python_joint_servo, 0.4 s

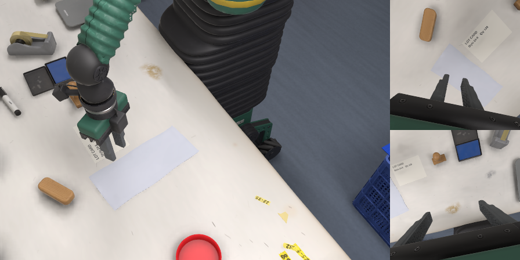R joints -23 28 22 109 -14 45 52, 374 73 247, 0 0 -100, 0 -100 0, 110. L joints 32 55 9 80 -10 46 -75, 526 426 137, -1 -1 -100, -82 -57 1, 30. Torso joints 693. Camera 598 934 837, -29 -53 -80, -87 49 0
right.servo_j([-0.404, 0.485, 0.376, 1.907, -0.244, 0.793, 0.913])
right.gripper.move(0.110)
left.servo_j([0.561, 0.963, 0.163, 1.394, -0.182, 0.808, -1.305])
left.gripper.move(0.030)
torso.move(0.693)

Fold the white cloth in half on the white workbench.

right.servo_j([-0.403, 0.484, 0.377, 1.908, -0.243, 0.794, 0.912])
left.servo_j([0.540, 1.233, 0.215, 1.098, -0.275, 0.830, -1.555])
